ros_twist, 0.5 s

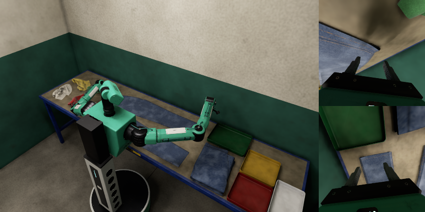R 700 -476 161, 0 0 -100, -100 1 0, 70. L 634 562 79, 57 -37 -73, 78 54 32, 70. Base. Camera -703 -946 1470, 64 44 -63, 57 -82 0

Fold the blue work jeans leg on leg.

right_twist: {linear: {x: 0.000, y: 0.000, z: 0.000}, angular: {x: 0.00, y: 0.00, z: 0.00}}
right_gripper: {position: 0.070}
left_twist: {linear: {x: 0.027, y: -0.011, z: -0.032}, angular: {x: 0.43, y: 0.47, z: -0.38}}
left_gripper: {position: 0.070}
cmd_vel: {linear: {x: 0.000, y: 0.000}, angular: {z: 0.000}}
